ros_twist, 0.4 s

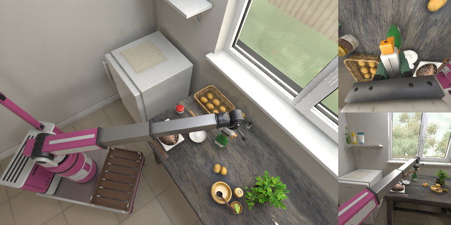R 1030 271 147, 0 0 -100, -50 -87 0, 24. Camera 771 -252 1200, -9 49 -87, 98 18 0

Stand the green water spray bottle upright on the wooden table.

twist: {linear: {x: 0.000, y: -0.001, z: -0.006}, angular: {x: 0.00, y: 0.00, z: 0.00}}
gripper: {position: 0.016}
